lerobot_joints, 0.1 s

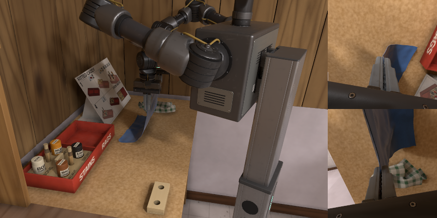R joints 107 24 -118 110 -66 8 61, 494 -184 204, 0 0 -100, 92 39 0, 2. L joints 109 6 -114 124 -62 4 138, 385 68 204, 0 0 -100, 92 39 0, 2. Torso joints 861. Base. Camera -230 919 683, 48 -77 -42, -84 -54 3
{"right_j1.pos": 107.4, "right_j2.pos": 24.0, "right_j3.pos": -117.5, "right_j4.pos": 109.7, "right_j5.pos": -65.7, "right_j6.pos": 8.2, "right_j7.pos": 60.8, "right_grip.pos": 2, "left_j1.pos": 109.0, "left_j2.pos": 5.9, "left_j3.pos": -113.8, "left_j4.pos": 124.4, "left_j5.pos": -61.9, "left_j6.pos": 3.7, "left_j7.pos": 138.4, "left_grip.pos": 2, "t1.pos": 860.6, "forward.pos": 0.0, "left.pos": 0.0, "turn_left.pos": 0.0}

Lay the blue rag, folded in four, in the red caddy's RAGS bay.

{"right_j1.pos": 104.9, "right_j2.pos": 26.7, "right_j3.pos": -118.9, "right_j4.pos": 116.7, "right_j5.pos": -64.7, "right_j6.pos": 2.3, "right_j7.pos": 64.3, "right_grip.pos": 3, "left_j1.pos": 105.5, "left_j2.pos": 1.1, "left_j3.pos": -114.9, "left_j4.pos": 127.4, "left_j5.pos": -61.6, "left_j6.pos": -1.7, "left_j7.pos": 145.4, "left_grip.pos": 0, "t1.pos": 859.8, "forward.pos": -0.1, "left.pos": 0.0, "turn_left.pos": 0.0}
